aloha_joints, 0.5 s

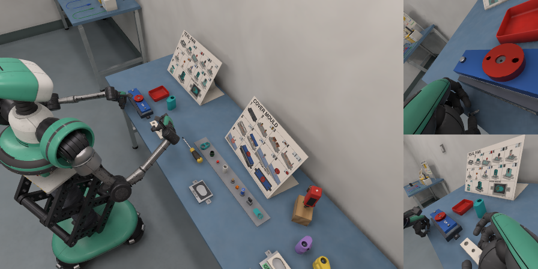R joints 8 25 21 106 80 -82 10, 463 -255 131, -8 81 -58, 99 10 2, 30, tips 16 16 107, 16 78 108, 6 44 74, -10 40 66, -21 39 60. L joints 47 19 -56 90 6 -93 79, 550 87 1, -1 1 -100, -86 -50 0, 7, tips 17 -31 106, 18 -63 107, 7 -43 75, -10 -40 66, -21 -39 59. Torso joints 256. Base. Camera -232 -983 1237, 54 34 -77, 55 -84 1
[0.815, 0.332, -0.984, 1.569, 0.108, -1.628, 1.376, 0.08, 0.017, -0.031, 0.106, 0.018, -0.063, 0.107, 0.007, -0.043, 0.075, -0.010, -0.040, 0.066, -0.021, -0.039, 0.059, 0.137, 0.435, 0.369, 1.858, 1.400, -1.424, 0.171, 0.31, 0.016, 0.016, 0.107, 0.016, 0.078, 0.108, 0.006, 0.044, 0.074, -0.010, 0.040, 0.066, -0.021, 0.039, 0.060, 0.256, 0.000, 0.000, 0.000]

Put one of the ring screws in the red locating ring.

[0.811, 0.329, -0.987, 1.559, 0.103, -1.618, 1.379, 0.08, 0.017, -0.030, 0.106, 0.018, -0.063, 0.107, 0.007, -0.043, 0.075, -0.010, -0.040, 0.066, -0.021, -0.039, 0.059, 0.137, 0.435, 0.369, 1.857, 1.400, -1.424, 0.172, 0.31, 0.015, 0.016, 0.107, 0.016, 0.078, 0.108, 0.006, 0.044, 0.075, -0.010, 0.041, 0.066, -0.021, 0.040, 0.059, 0.256, 0.000, 0.000, 0.001]
